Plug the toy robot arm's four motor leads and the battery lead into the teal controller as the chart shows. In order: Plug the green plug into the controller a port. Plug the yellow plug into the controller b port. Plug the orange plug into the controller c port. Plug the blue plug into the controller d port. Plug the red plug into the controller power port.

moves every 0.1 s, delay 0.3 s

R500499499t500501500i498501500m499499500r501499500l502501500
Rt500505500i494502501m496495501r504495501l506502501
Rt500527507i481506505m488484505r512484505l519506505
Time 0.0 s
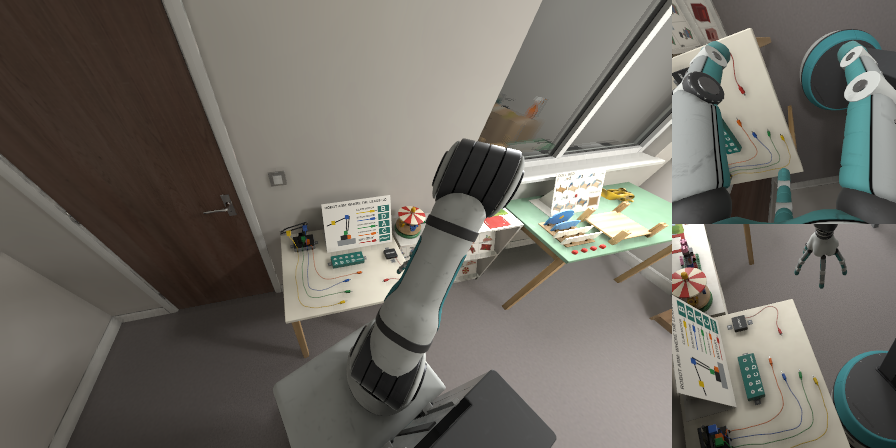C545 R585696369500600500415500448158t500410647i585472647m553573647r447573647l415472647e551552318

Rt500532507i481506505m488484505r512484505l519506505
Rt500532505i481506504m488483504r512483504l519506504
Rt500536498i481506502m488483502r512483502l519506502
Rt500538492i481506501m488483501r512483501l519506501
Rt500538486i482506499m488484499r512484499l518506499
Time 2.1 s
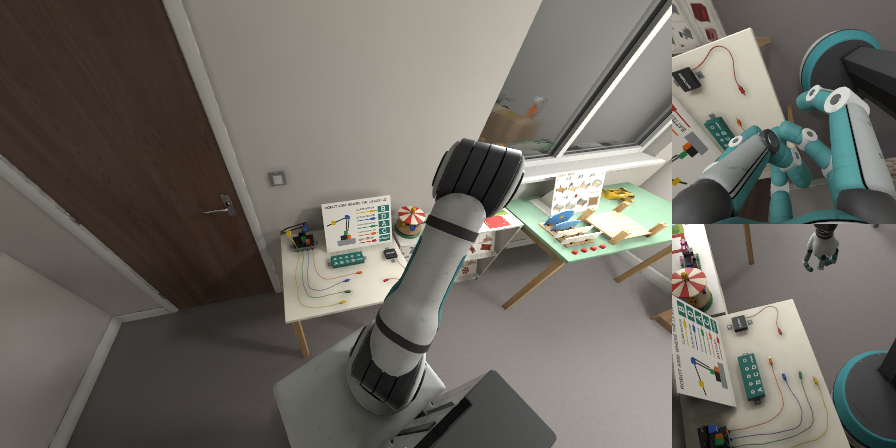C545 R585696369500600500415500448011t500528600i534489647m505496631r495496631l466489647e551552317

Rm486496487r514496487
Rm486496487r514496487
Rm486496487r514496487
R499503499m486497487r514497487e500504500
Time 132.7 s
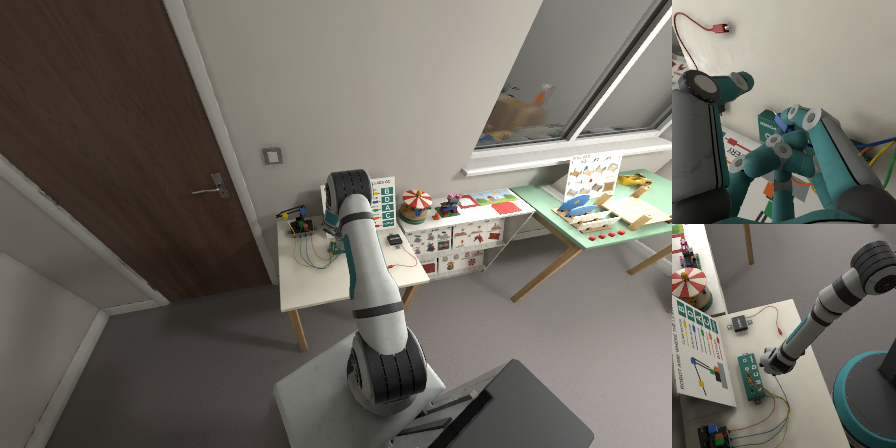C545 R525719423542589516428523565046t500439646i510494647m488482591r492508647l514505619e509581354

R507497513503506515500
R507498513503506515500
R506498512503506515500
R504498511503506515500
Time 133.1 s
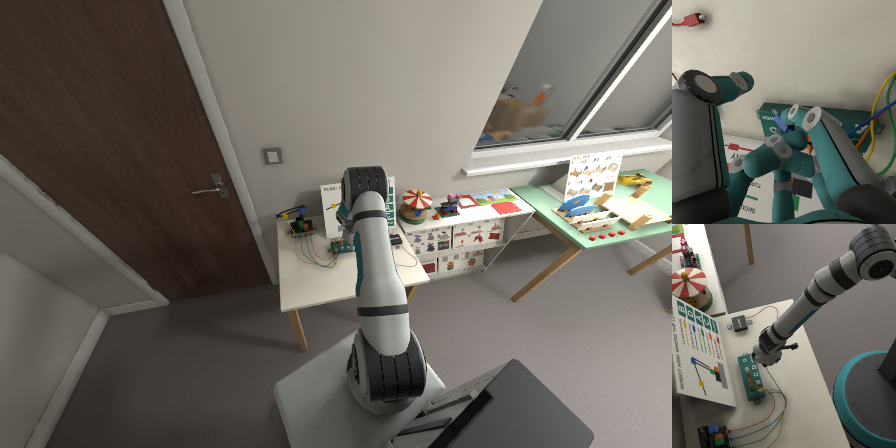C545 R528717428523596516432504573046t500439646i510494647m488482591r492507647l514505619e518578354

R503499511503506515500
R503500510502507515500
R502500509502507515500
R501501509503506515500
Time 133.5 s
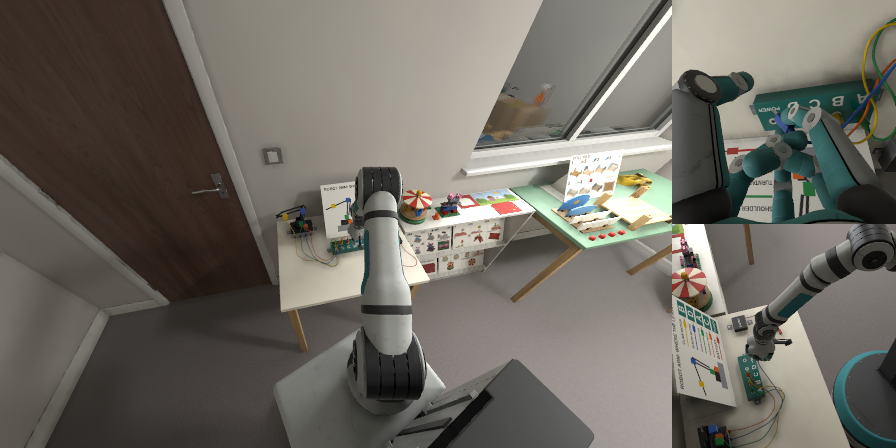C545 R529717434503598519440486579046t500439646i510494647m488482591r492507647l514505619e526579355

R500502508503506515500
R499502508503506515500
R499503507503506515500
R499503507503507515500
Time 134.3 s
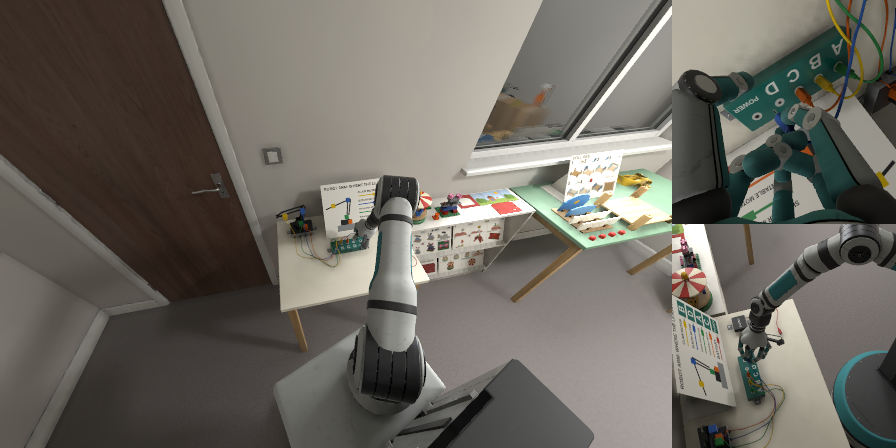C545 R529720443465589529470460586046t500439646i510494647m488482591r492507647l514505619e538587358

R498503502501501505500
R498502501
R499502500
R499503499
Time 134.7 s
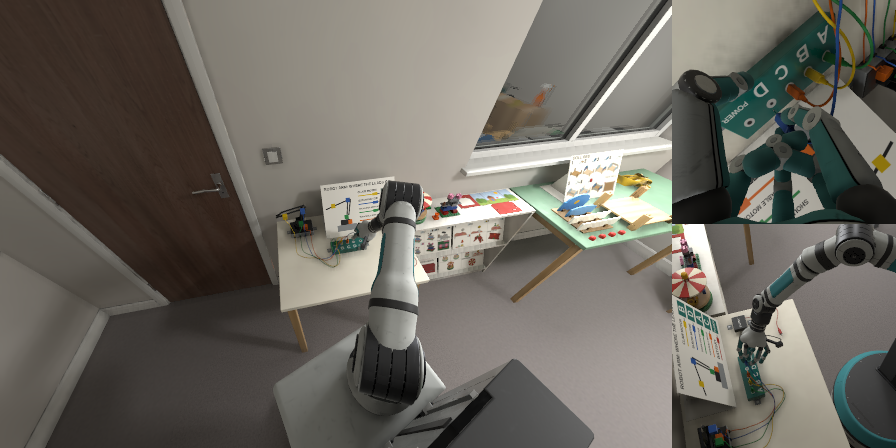C545 R527722445454582534482454587046t500439646i510494647m488482591r492507647l514505619e542592359

R499502499
hold
R500500499
hold
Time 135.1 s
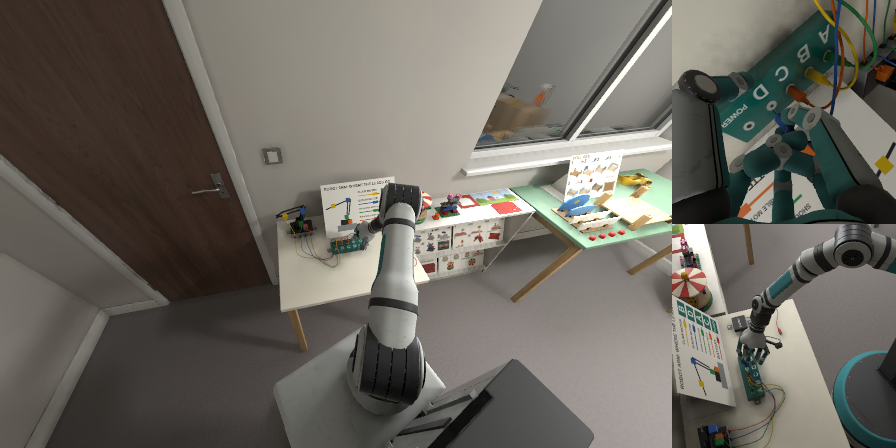C545 R527723445453582534482454587046t500439646i510494647m488482591r492507647l514505619e543594359

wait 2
R499499499
hold
R498499498
hold
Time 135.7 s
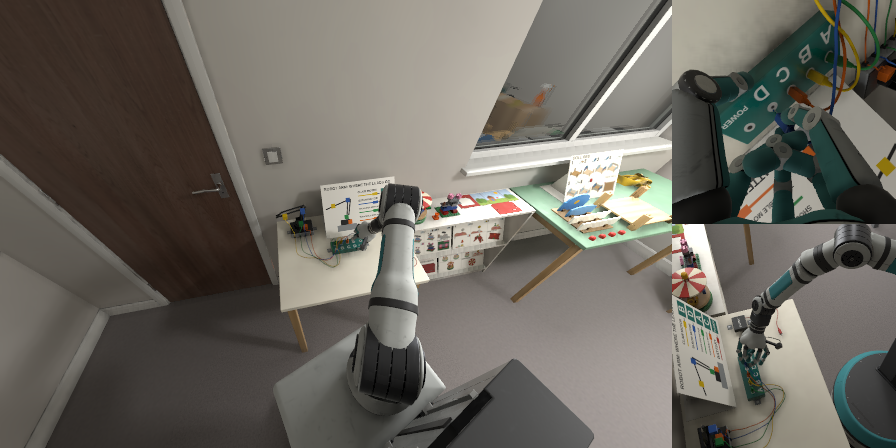C545 R527724445453582534482454587046t500439646i510494647m488482591r492507647l514505619e543594360

R499498499
hold
hold
hold
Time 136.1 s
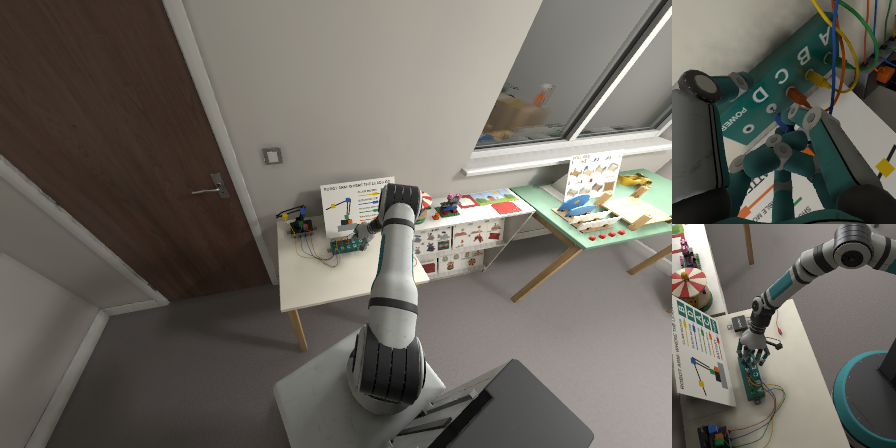C545 R526724445453582534482454587046t500439646i510494647m488482591r492507647l514505619e542594360

R500499499
R500500499
hold
R501500499
hold
R500500499
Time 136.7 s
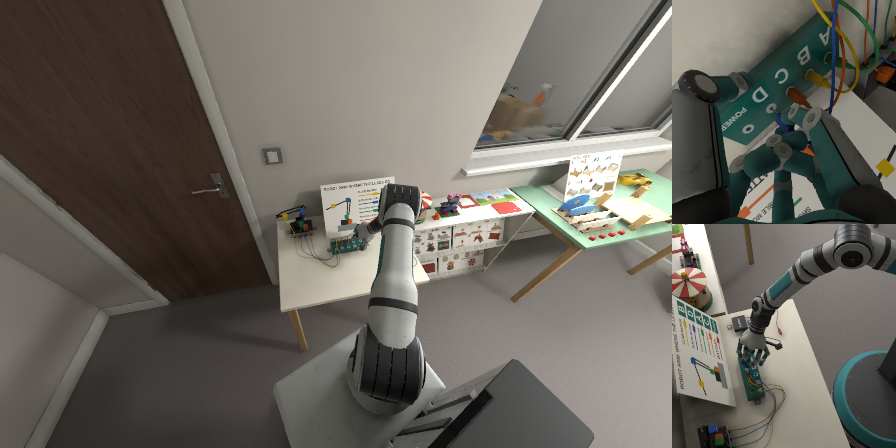C545 R526724445453582534482454587046t500439646i510494647m488482591r492507647l514505619e542594360

R500500499
R500500498
R500500498
R499501499
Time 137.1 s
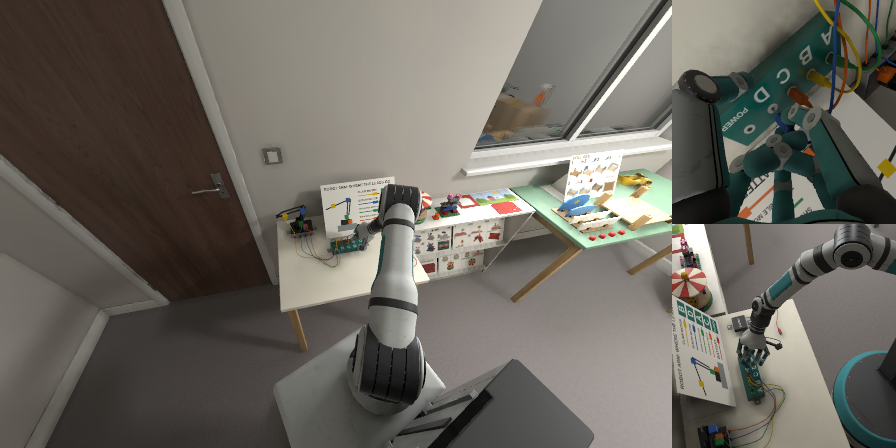C545 R527724445453582534482454587046t500439646i510494647m488482591r492507647l514505619e543595360

R499501499
hold
R500500499
R500501499
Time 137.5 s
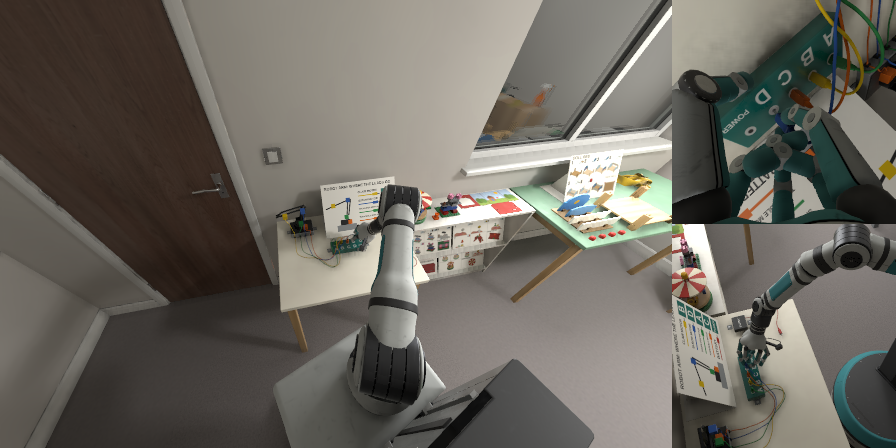C545 R527725445453582534482454587046t500439646i510494647m488482591r492507647l514505619e543595360

hold
R499500499
R499501499
hold
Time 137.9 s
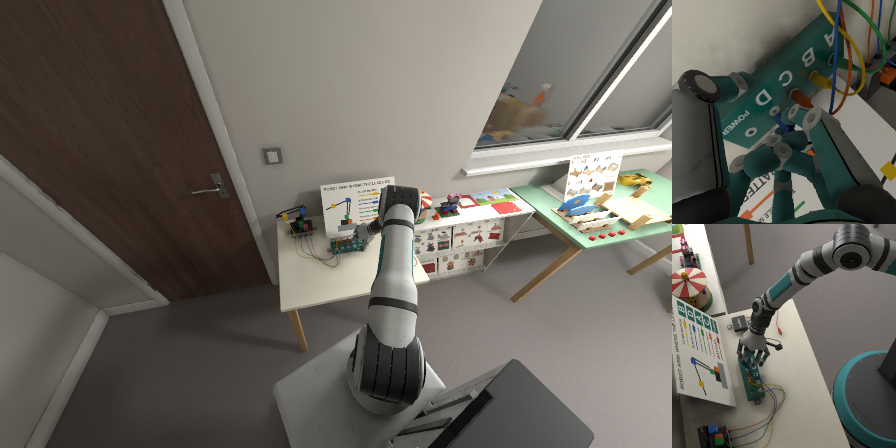C545 R527726445453582534482454587046t500439646i510494647m488482591r492508647l514505619e543596360

R500499499
hold
hold
hold
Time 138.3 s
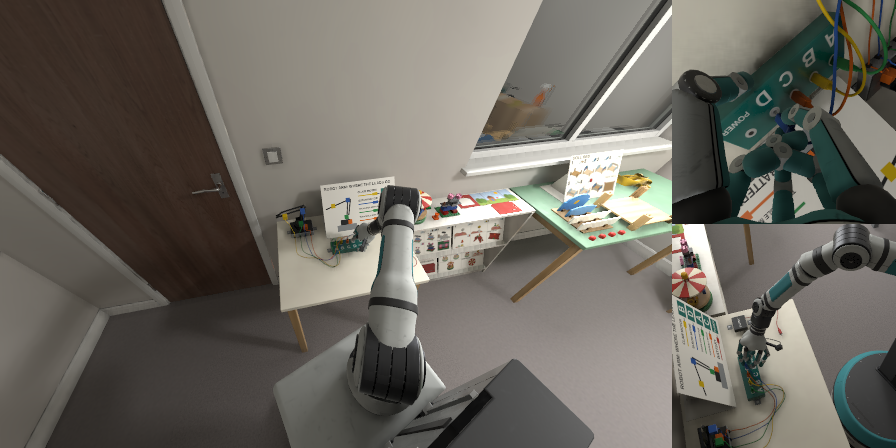C545 R527726445453582534482453587046t500439646i511494647m488482591r492508647l514505619e543596360

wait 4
R500500499
hold
R500501499
hold
R500501498
R500501498
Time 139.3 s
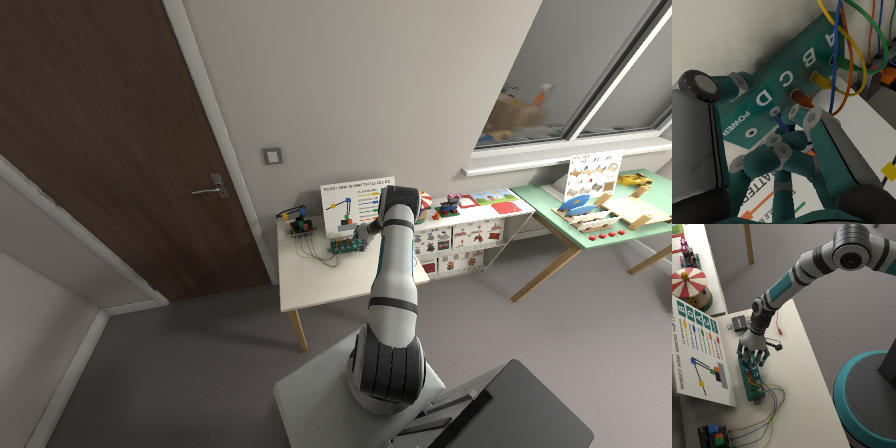C545 R527726445453582534482454587046t500439646i511494647m488482591r492508647l514505619e543596360

R500501498
R500501499
R499501499
R499502498
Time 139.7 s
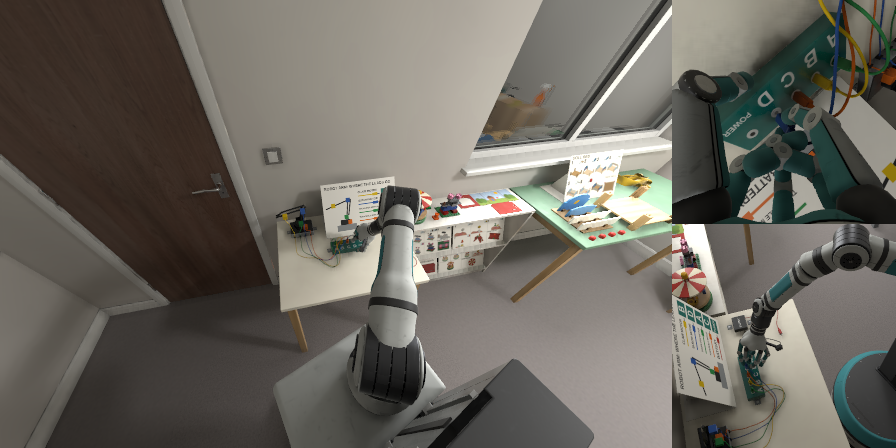C545 R527726445453582534482454587046t500439646i511494647m488482591r492508647l514505619e543596360

R499502498
R499502498
hold
R499503498
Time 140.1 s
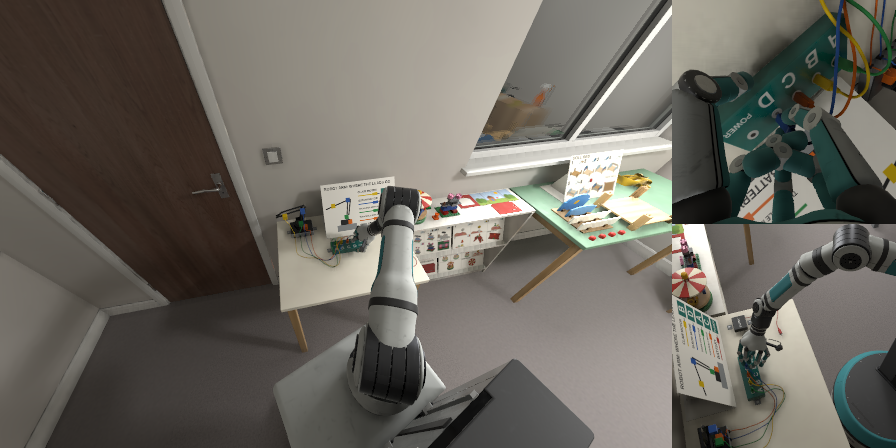C545 R527727445453582534482453587046t500439646i511495647m488482591r493508647l514505619e543597361

hold
R499503499
R499503499
R499503498
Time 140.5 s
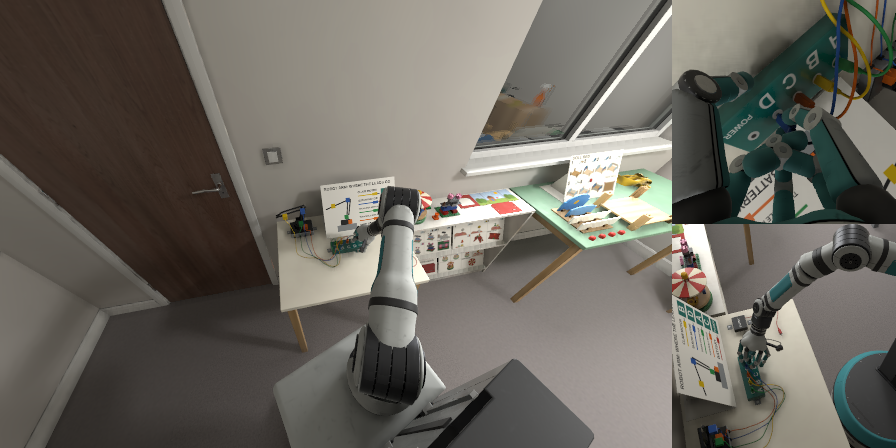C545 R527727445453582534482453587046t500439646i511495647m488482591r493508647l514505619e543597361

R499504498
hold
R499505498
R500505498
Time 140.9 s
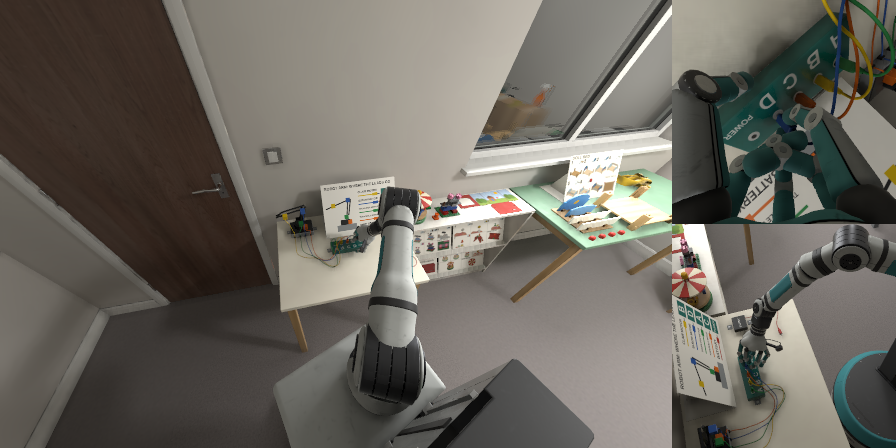C545 R527728445453581534482453587046t500439646i512495647m488482591r493509647l514505619e543597361

R500505499
R499502499
R499501498
R499501499
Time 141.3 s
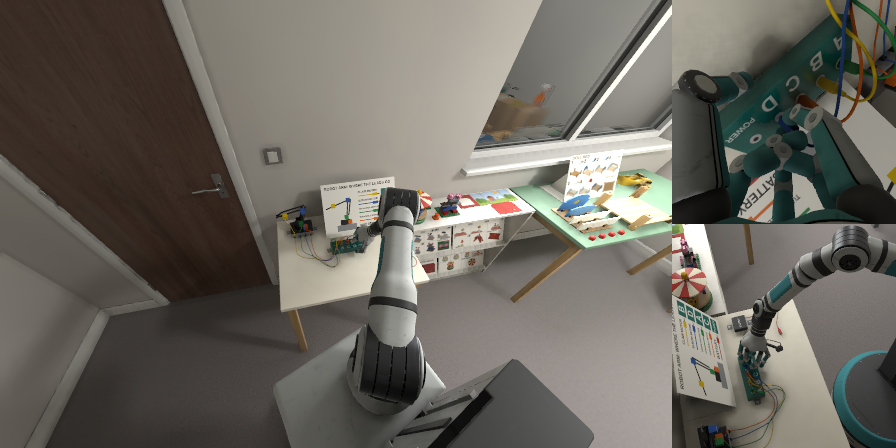C545 R527729445453582534482453587046t500439646i511495647m488482591r493508647l514505619e543598361

R499501499
hold
hold
R500500499
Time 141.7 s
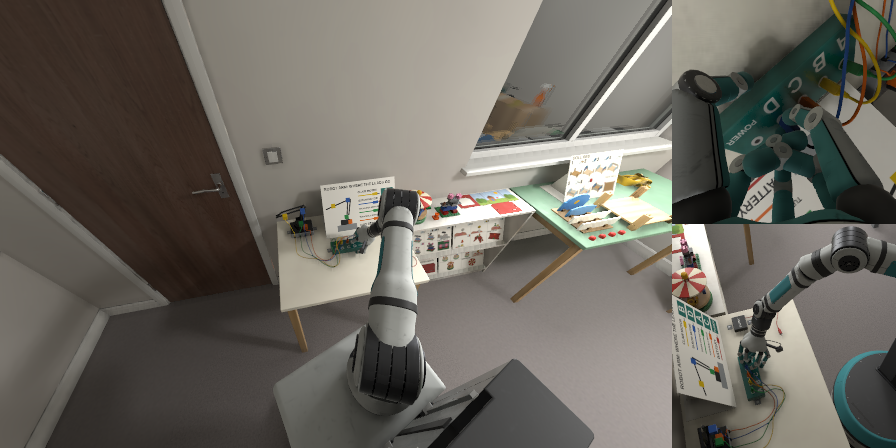C545 R527730445453582534482453587046t500439646i511495647m488482591r492507647l514505619e543599361

hold
hold
hold
hold
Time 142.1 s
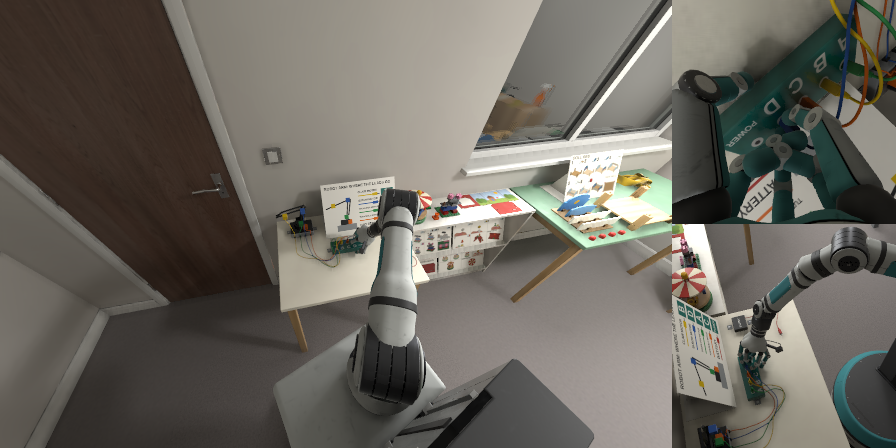C545 R527730445453582534482454587046t500439646i511495647m488482591r492507646l514505619e543599361

R499499498
hold
R499498499
hold
R500497499
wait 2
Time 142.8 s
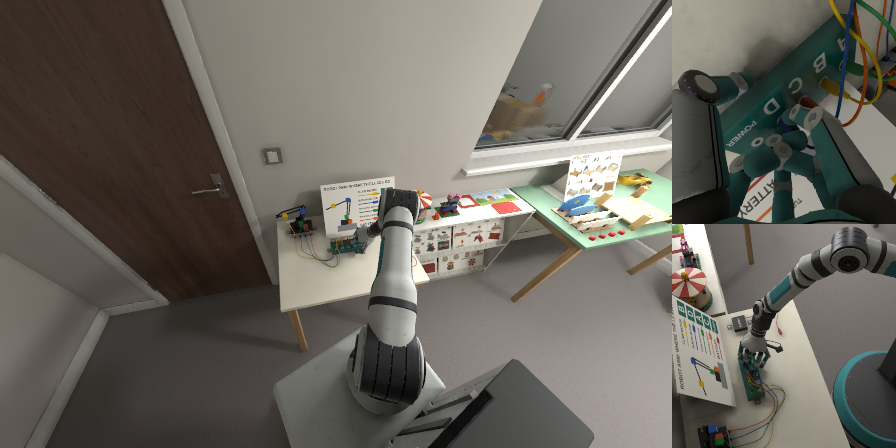C545 R527730445453582534482454587046t500439646i511495647m488482591r492507647l514505619e543599361

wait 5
Ri508497500r495507500
hold
Ri508498500
Ri507498501r495507501
Ri502501500r499504500
Rr501502500
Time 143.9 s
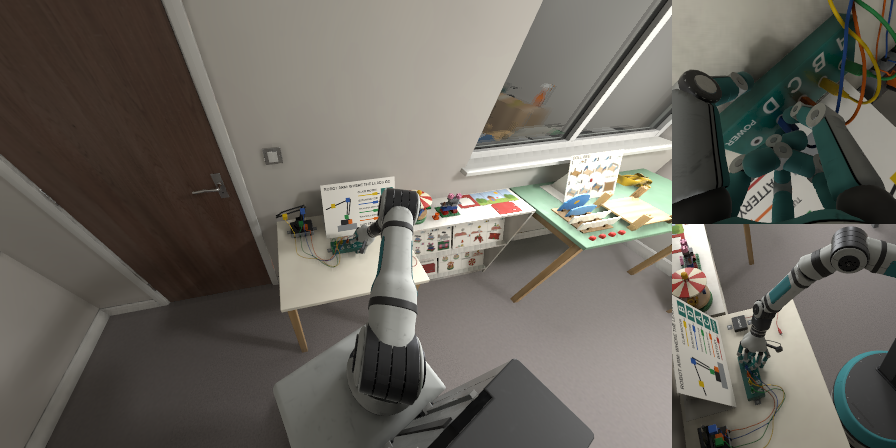C545 R527729445453582534482454587049t500439646i515493646m488482591r489510646l514505619e543599361

Rr502501500
hold
hold
hold
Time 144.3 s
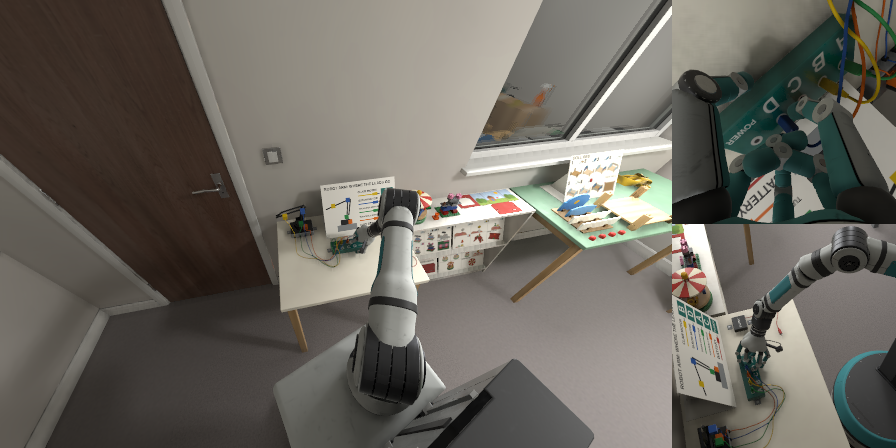C545 R527729445453582534482454587053t500439646i520493647m488482591r487516647l514505619e543599361

hold
R500498499
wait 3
R502497497
R504494496
R506491494
R507489491
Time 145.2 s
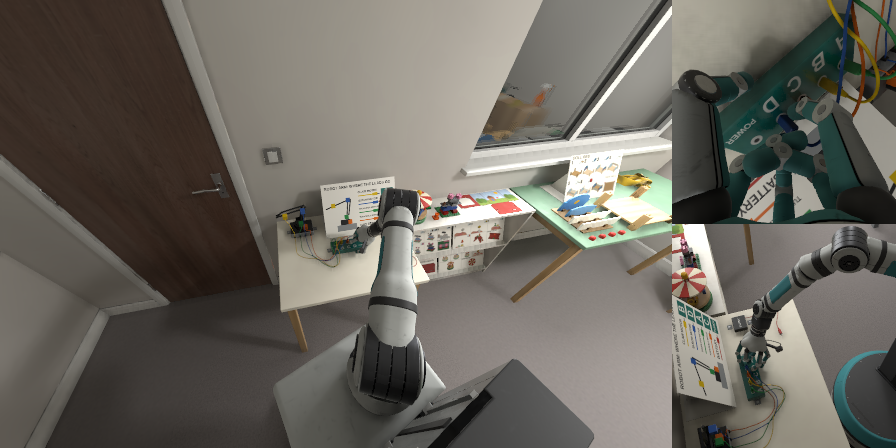C545 R527729445453582534482454587053t500439646i520493647m488482591r488517647l514505619e543599361

R508486489
R508484487
R508483486
R508484484
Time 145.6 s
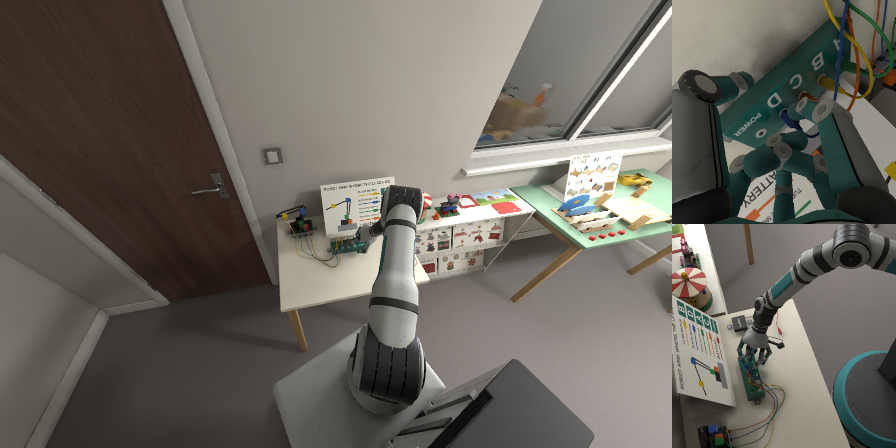C545 R529726443453582534482453587053t500439646i520493647m488482591r488517647l514505619e544595359

R506486483500500500500
R505486482
R503487482
R502488481
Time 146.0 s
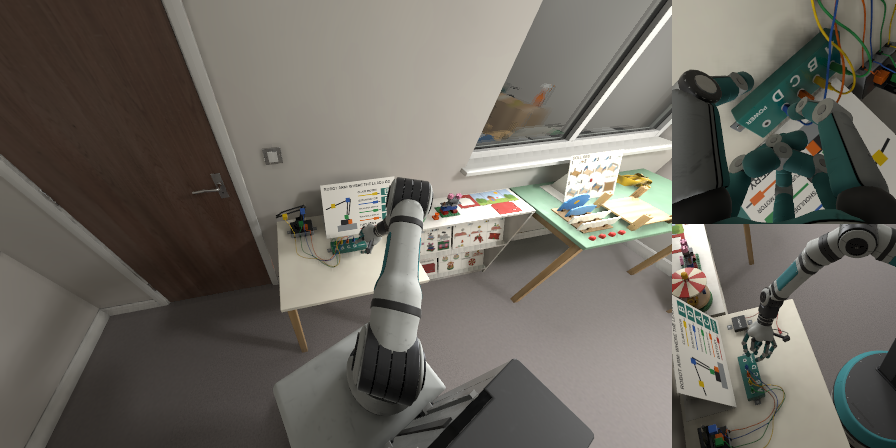C545 R533720437453582534482453587053t500439646i520493647m488482591r488517647l514505619e546587356

R501489480
R500489480
R498490479
R497490478
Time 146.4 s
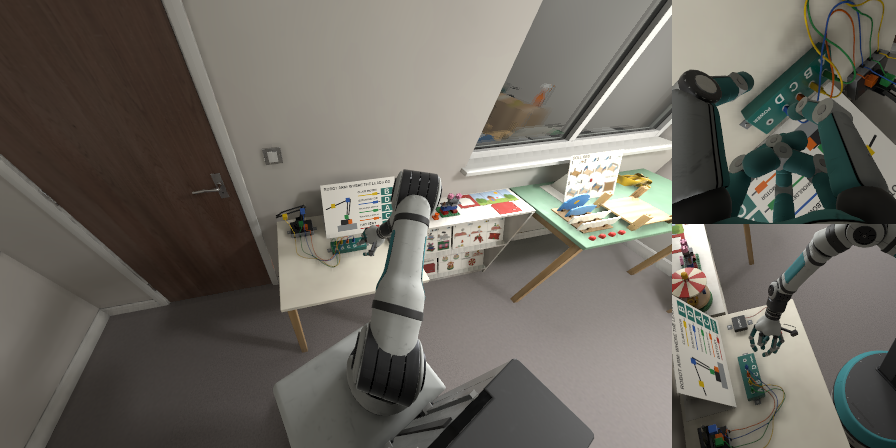C545 R535714429454582535482453587053t500439646i520493647m488482591r488517647l514505619e547579352

R497491480
R497493483
R497496487
R498497491
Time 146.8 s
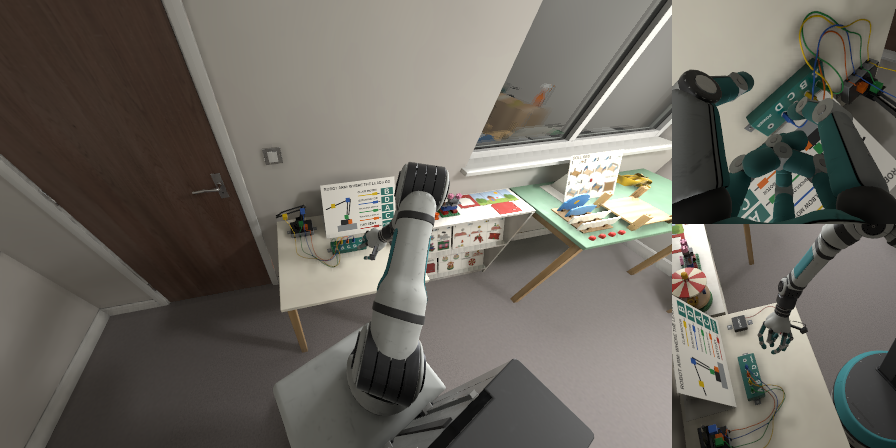C545 R534710420454582535483453587053t500439646i520493647m488482591r488517647l514505619e547572348

R500498495
hold
hold
hold
